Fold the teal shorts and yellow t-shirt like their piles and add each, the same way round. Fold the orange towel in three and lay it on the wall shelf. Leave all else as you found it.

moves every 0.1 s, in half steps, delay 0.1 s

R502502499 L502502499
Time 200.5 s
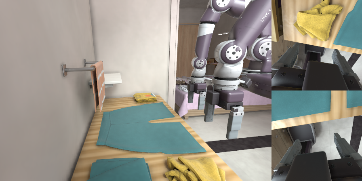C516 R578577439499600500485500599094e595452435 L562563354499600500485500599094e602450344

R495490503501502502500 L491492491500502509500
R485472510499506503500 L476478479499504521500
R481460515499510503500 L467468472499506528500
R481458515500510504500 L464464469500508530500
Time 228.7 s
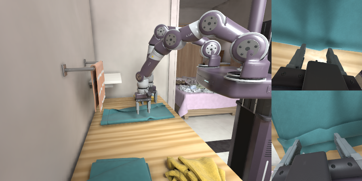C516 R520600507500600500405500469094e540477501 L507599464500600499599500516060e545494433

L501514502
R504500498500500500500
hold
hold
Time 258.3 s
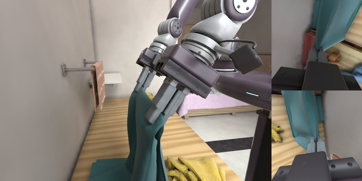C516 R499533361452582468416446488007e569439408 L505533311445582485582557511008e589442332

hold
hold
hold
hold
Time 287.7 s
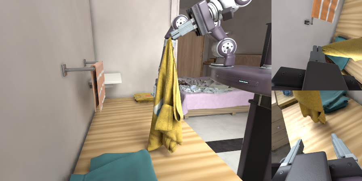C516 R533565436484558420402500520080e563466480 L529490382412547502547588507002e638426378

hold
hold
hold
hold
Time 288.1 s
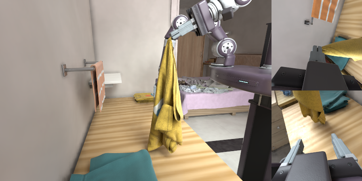C516 R533565436484558420402500520080e563466480 L529490382412547502547588507002e638426378

hold
hold
hold
hold
hold
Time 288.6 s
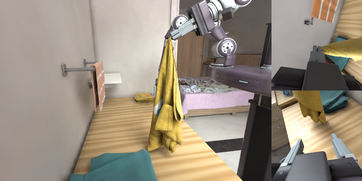C516 R533565436484558420402500520080e563466480 L529490382412547502547588507002e638426378

hold
hold
hold
hold
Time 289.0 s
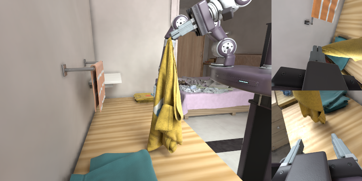C516 R533565436484558420402500520080e563466480 L529490382412547502547588507002e638426378

hold
hold
hold
hold
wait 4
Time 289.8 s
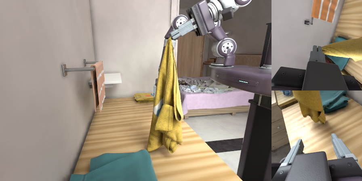C516 R533565436484558420402500520080e563466480 L529490382412547502547588507002e638426378

hold
hold
hold
hold
hold
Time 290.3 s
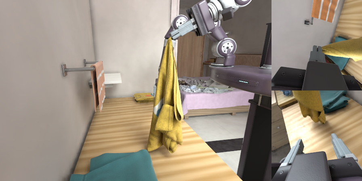C516 R533565436484558420402500520080e563466480 L529490382412547502547588507002e638426378

hold
hold
hold
hold
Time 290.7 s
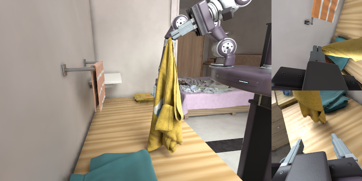C516 R533565436484558420402500520080e563466480 L529490382412547502547588507002e638426378

hold
hold
hold
hold
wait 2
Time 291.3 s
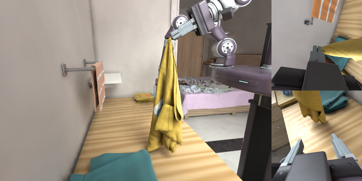C516 R533565436484558420402500520080e563466480 L529490382412547502547588507002e638426378

hold
hold
hold
hold
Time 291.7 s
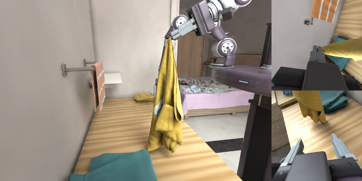C516 R533565436484558420402500520080e563466480 L529490382412547502547588507002e638426378

hold
hold
hold
hold
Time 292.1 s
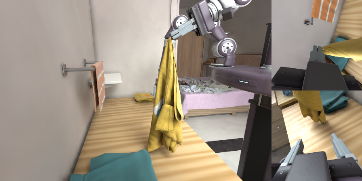C516 R533565436484558420402500520080e563466480 L529490382412547502547588507002e638426378

hold
hold
hold
hold
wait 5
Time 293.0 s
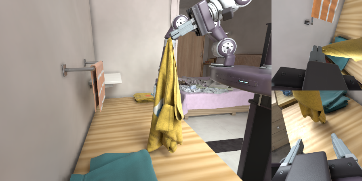C516 R533565436484558420402500520080e563466480 L529490382412547502547588507002e638426378

hold
hold
hold
hold
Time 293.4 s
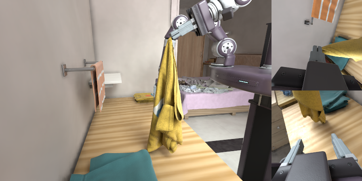C516 R533565436484558420402500520080e563466480 L529490382412547502547588507002e638426378

hold
hold
hold
hold
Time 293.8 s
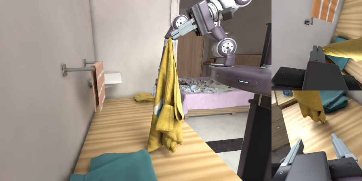C516 R533565436484558420402500520080e563466480 L529490382412547502547588507002e638426378

hold
hold
hold
hold
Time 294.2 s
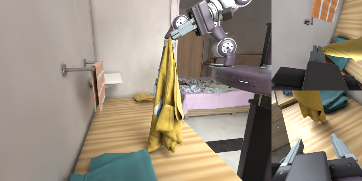C516 R533565436484558420402500520080e563466480 L529490382412547502547588507002e638426378

hold
hold
hold
hold
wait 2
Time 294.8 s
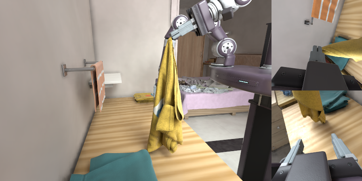C516 R533565436484558420402500520080e563466480 L529490382412547502547588507002e638426378

hold
hold
hold
hold
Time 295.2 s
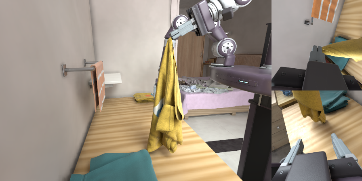C516 R533565436484558420402500520080e563466480 L529490382412547502547588507002e638426378

hold
hold
hold
hold
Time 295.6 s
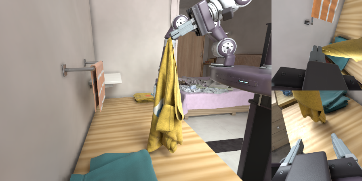C516 R533565436484558420402500520080e563466480 L529490382412547502547588507002e638426378

hold
hold
hold
hold
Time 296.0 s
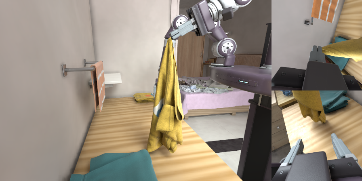C516 R533565436484558420402500520080e563466480 L529490382412547502547588507002e638426378

hold
hold
hold
hold
hold
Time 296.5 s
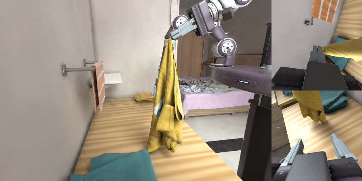C516 R533565436484558420402500520080e563466480 L529490382412547502547588507002e638426378

hold
hold
hold
hold
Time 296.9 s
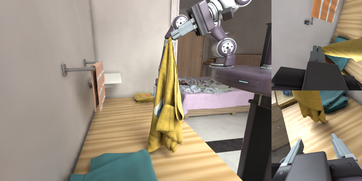C516 R533565436484558420402500520080e563466480 L529490382412547502547588507002e638426378

hold
hold
hold
hold
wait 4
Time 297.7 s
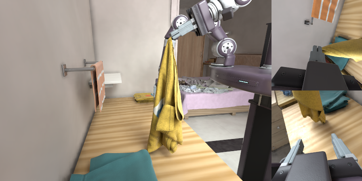C516 R533565436484558420402500520080e563466480 L529490382412547502547588507002e638426378

hold
hold
hold
hold
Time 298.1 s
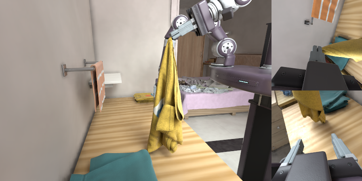C516 R533565436484558420402500520080e563466480 L529490382412547502547588507002e638426378

hold
hold
hold
hold
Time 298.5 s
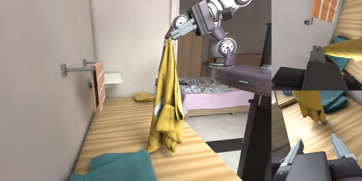C516 R533565436484558420402500520080e563466480 L529490382412547502547588507002e638426378

hold
hold
hold
hold
